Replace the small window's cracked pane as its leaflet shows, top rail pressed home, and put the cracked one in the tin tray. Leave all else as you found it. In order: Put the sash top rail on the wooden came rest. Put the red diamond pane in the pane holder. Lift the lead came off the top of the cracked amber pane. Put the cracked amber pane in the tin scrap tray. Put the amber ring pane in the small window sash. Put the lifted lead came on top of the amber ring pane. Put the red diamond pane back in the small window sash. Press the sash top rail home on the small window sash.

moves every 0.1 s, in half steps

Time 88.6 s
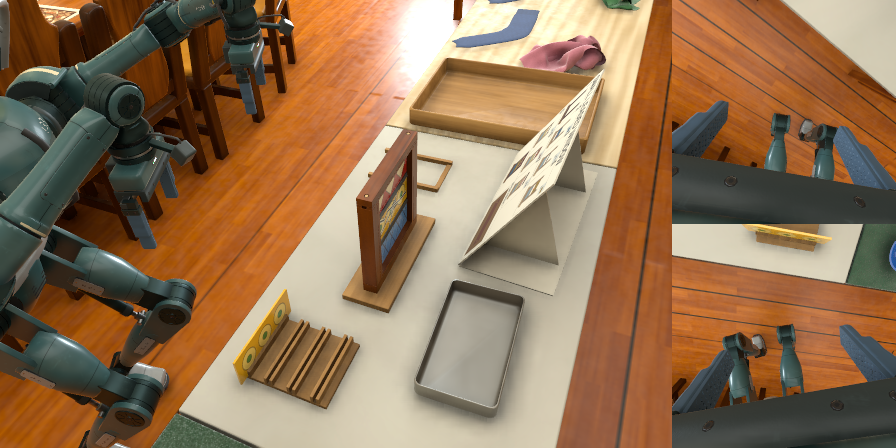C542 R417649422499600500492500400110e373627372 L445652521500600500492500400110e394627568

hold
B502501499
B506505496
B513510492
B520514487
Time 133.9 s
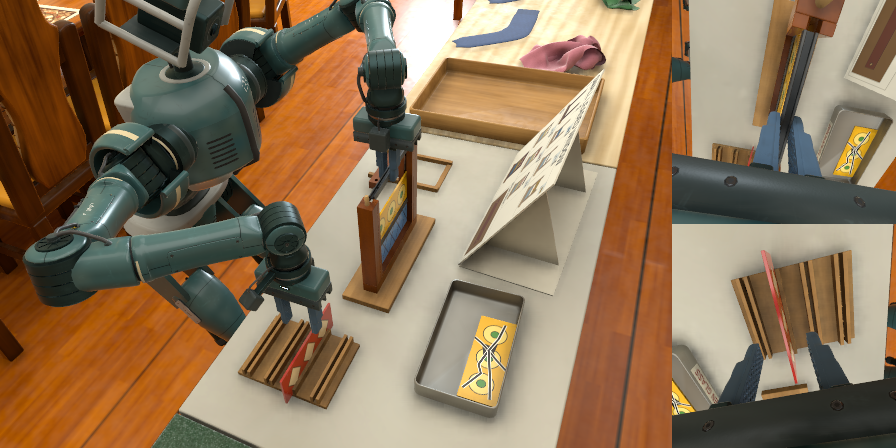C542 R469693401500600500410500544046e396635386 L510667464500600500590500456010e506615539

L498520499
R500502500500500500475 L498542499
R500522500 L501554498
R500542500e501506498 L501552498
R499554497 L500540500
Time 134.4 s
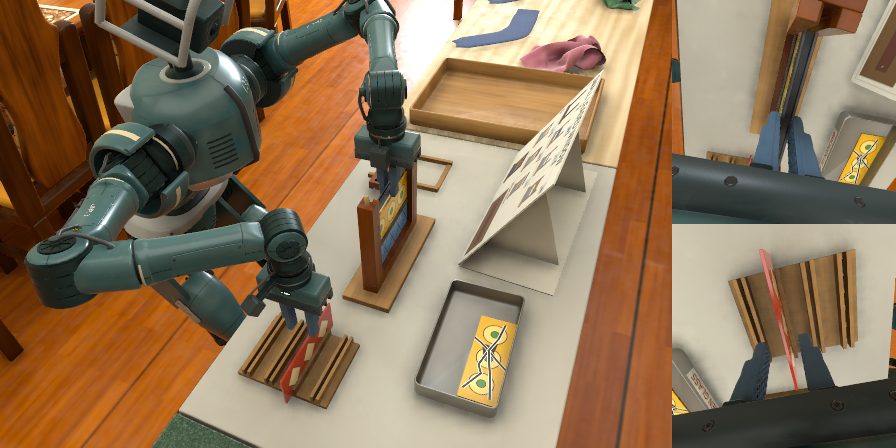C542 R469698401500600500410500544027e396636385 L510678464500600500590500456010e508619539

R501554498 L500524500
R500548500 L500516500
R500538500 L500514500
R500520500 L500508500
R500506500
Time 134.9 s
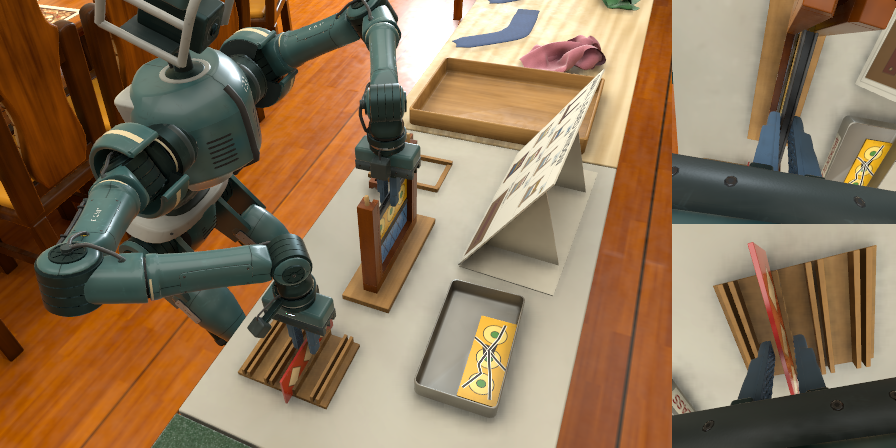C542 R469709401500600500410500544021e397639385 L510682464500600500590500456010e509621539

hold
R500500500500500500479
hold
hold
hold
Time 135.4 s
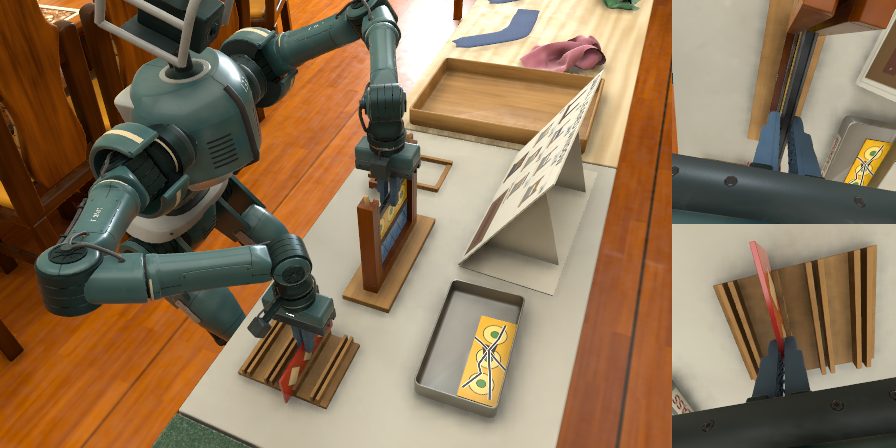C542 R469709401500600500410500544004e397639385 L510682464500600500590499456010e509621539

hold
hold
L500500500
hold
hold
hold
L500500500500500500519
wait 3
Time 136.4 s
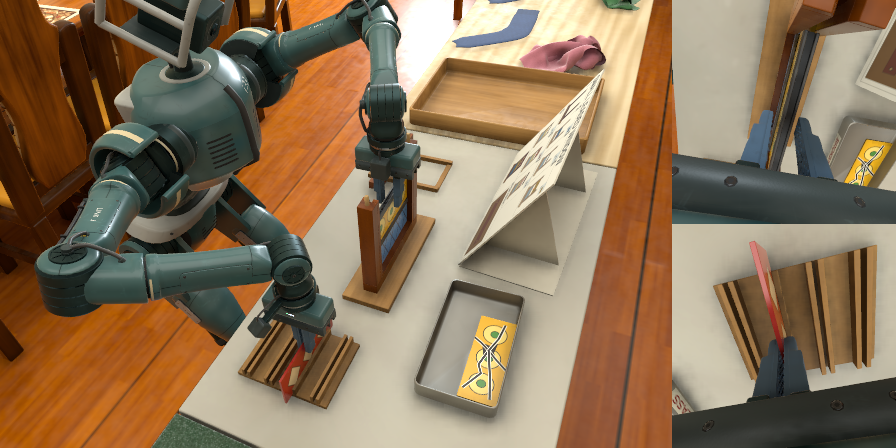C542 R469709401500600500410500544003e397639385 L510682464500600500590500456024e509621539

hold
hold
R500492500 L500492500
R500476500 L500472500
R500456500 L500448500
R500442500 L500422500
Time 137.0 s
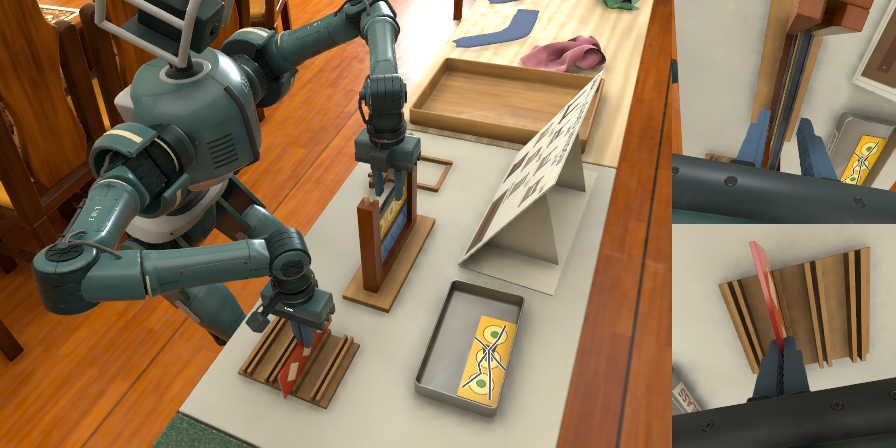C542 R469704401500600500410500544003e396638385 L510676464500600500590500456029e508619539

R500428500 L499402502
R498410499 L498394503
R499398502e496464509 L501404517502500501533
R499394502 L504426548
R501392503 L511452579
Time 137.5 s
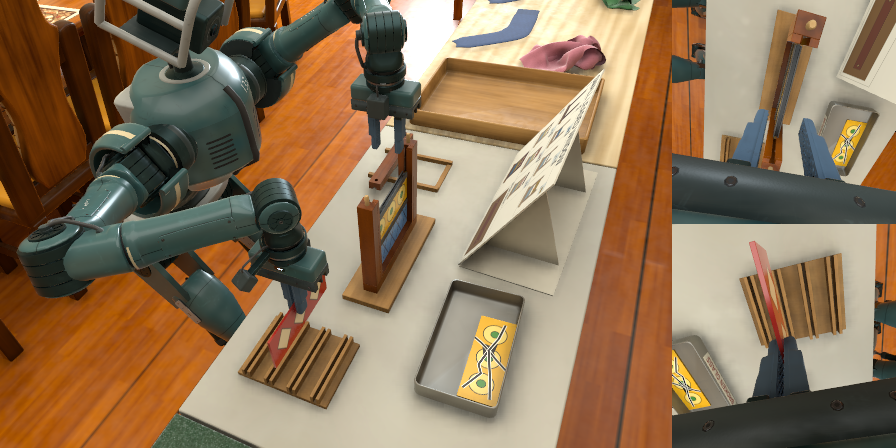C542 R469683401500600500410500544003e395631387 L510652466500600500590500456033e503610542

R502392504 L510480598e513484597
R504394508 L510500605e514494607
R511396519 L512506606e512506606
R520404535 L512510606e507514603
R532416550 L512518606e502522602
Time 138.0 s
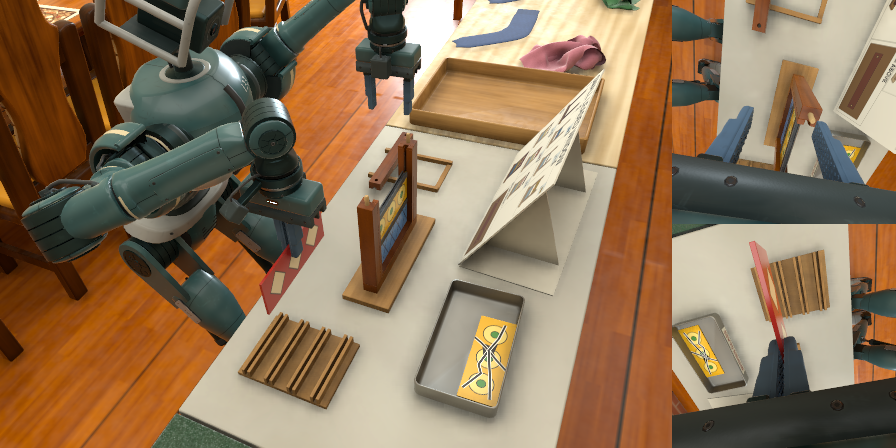C542 R471651405500600500410500544003e401619392 L514649497500600500590500456062e506609570

R542428563 L511528603e499530600
R550448576501502498500 L509538599e495536595
R555466584 L506550593e493542591
R557482588503500499500 L506564583e491548583
R558492591 L504574574e488552576
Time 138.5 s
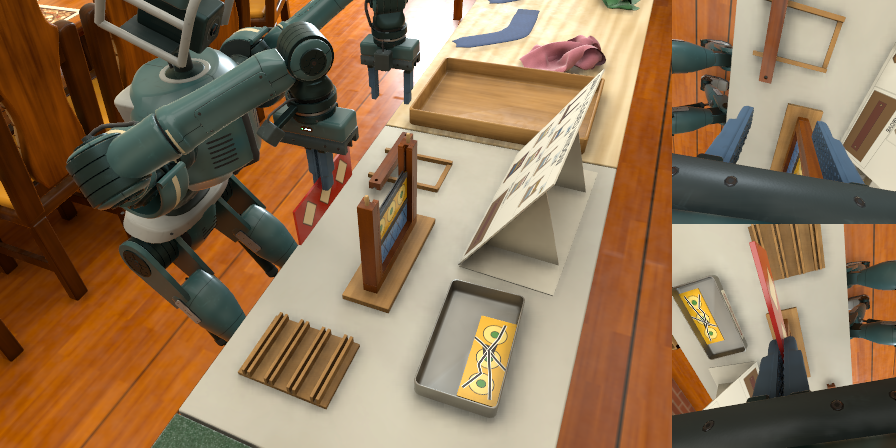C542 R484638423501600501410500545003e418607404 L516659521500600500590500456062e505620596

R559498589501500498500 L501580568e486554569
R559500589502500497500 L500586565500502500500e483556563
R559502592 L501588560
R558502591503500499500 L500588555
R557504588503500499500e559494570 L500590543
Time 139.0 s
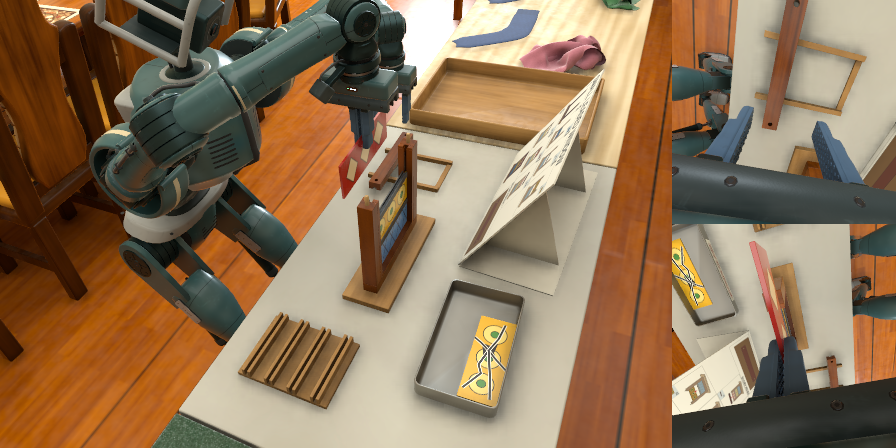C542 R502638451501600503410500545003e436604420 L517685540500600500590500456062e500636614

R552512577 L501582532
R538534556 L501564517
R522550531501500498500 L499542504
R508548513 L498518499
R501534503 L500504500
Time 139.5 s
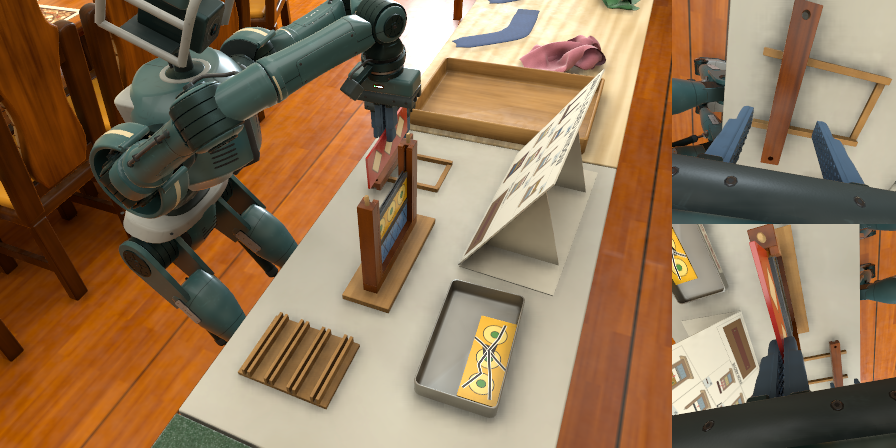C542 R511646464502600503410500544003e445606428 L517700545500600500590500455062e498643618

R498516499
hold
hold
hold
R500502500
R500508500
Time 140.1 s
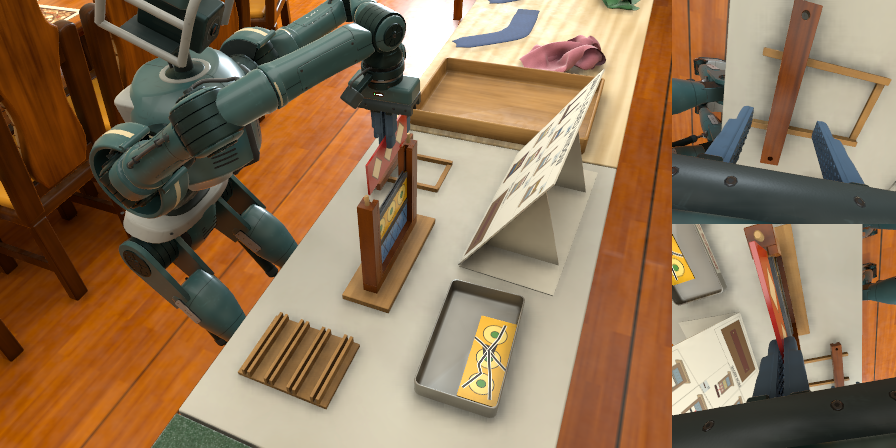C542 R511650464502600504410500544003e445607427 L517700545500600500590500456062e498643618

R500510500
R500510500
R500510500
R499512497
R498508496
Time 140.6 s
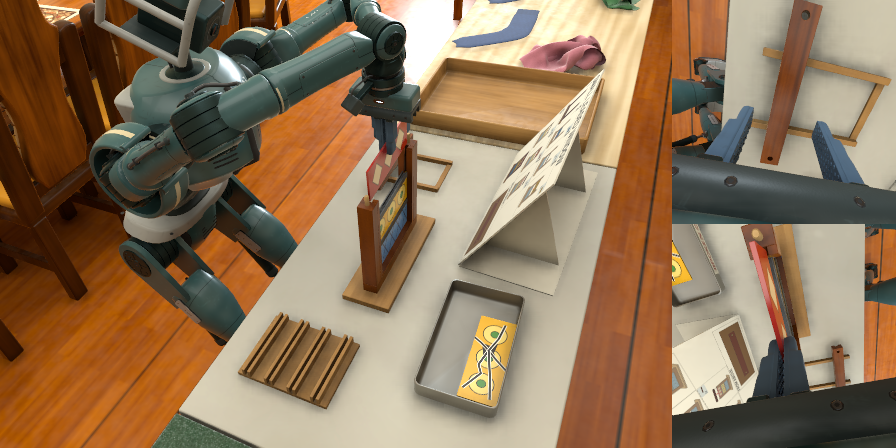C542 R511653463502600504410500545003e445608426 L517700545500600500590500456062e498643618

R497504493
R498504496
R498506499496500502500
R500508500493500503500
R502510501493500503500
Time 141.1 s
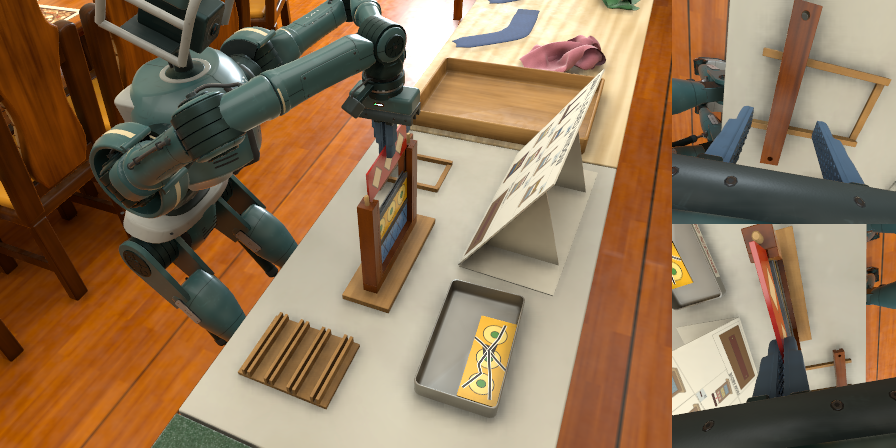C542 R510654463501600502410500544003e445608426 L517700545500600500590500456062e498642618

R500508500496500502500
hold
hold
R500520500 L500518500500500500485
R500538500 L500536500
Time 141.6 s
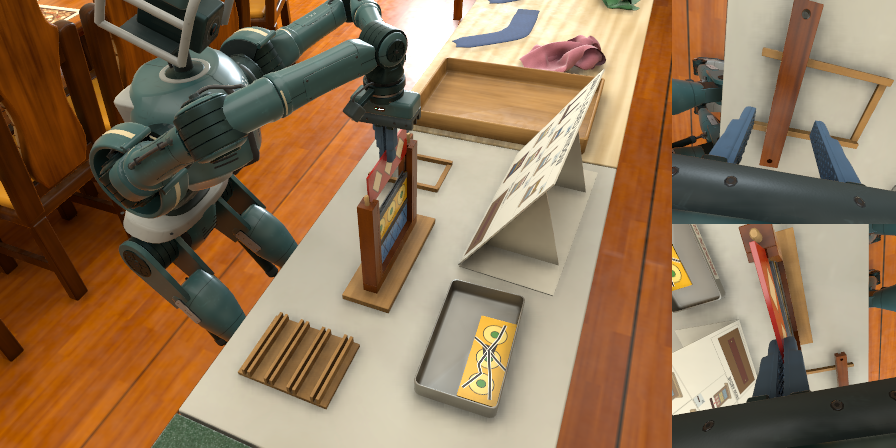C542 R511657463500600500410500544003e446609426 L517702545500600500590500455058e498643618

R500548500e503510492 L500552500
R500544500 L500560500
R500532500 L499556502e505508496
R500520500 L500546500
R500514500 L500536500
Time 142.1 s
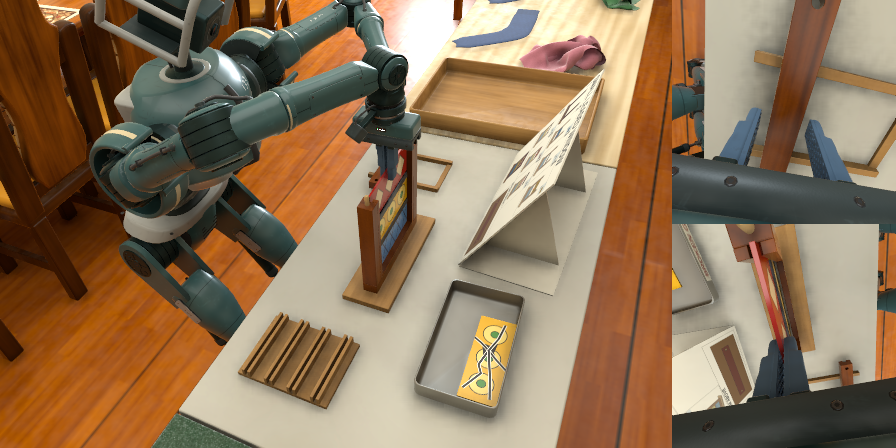C542 R511667463500600500410500544003e447612424 L517716545500600500590500456047e500646617

R500512500 L500530500
R500508500 L500518500
hold
hold
L500500500500500500460
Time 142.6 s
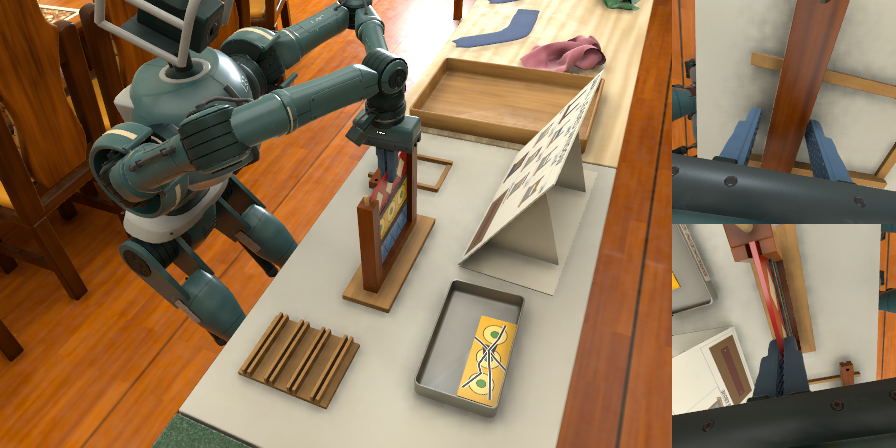C542 R511668463500600500410500544003e447612424 L517720545500600500590500456047e500647616

L500500500500500500460
L500500500500500500460
L500498500500500500464
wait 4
R500500500
hold
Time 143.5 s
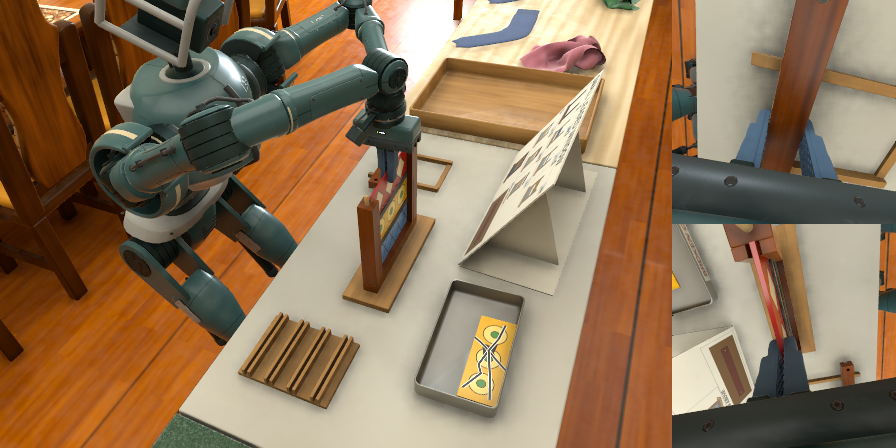C542 R511668463500600500410500544003e447612424 L517720545500600500590500456030e500647616

L500500500
hold
R500500500500500500518
hold
hold
hold
